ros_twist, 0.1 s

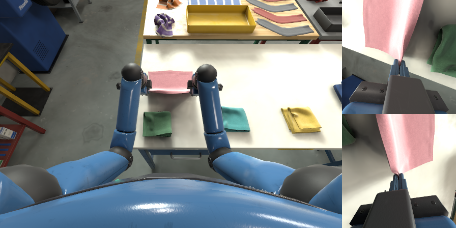R 574 -114 900, 36 7 -93, 93 -3 36, 4. L 577 126 899, 35 -7 -93, -94 -1 -35, 6. Base. Head 0 62. Camera 95 0 1544, 47 0 -88, 0 -100 0

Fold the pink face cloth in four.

right_twist: {linear: {x: -0.108, y: -0.009, z: 0.023}, angular: {x: 0.00, y: -0.12, z: -0.01}}
right_gripper: {position: 0.000}
left_twist: {linear: {x: -0.115, y: -0.008, z: 0.028}, angular: {x: 0.01, y: -0.13, z: 0.00}}
left_gripper: {position: 0.007}
cmd_vel: {linear: {x: 0.000, y: 0.000}, angular: {z: 0.00}}
head: {pan: 0.00, tilt: 0.00}
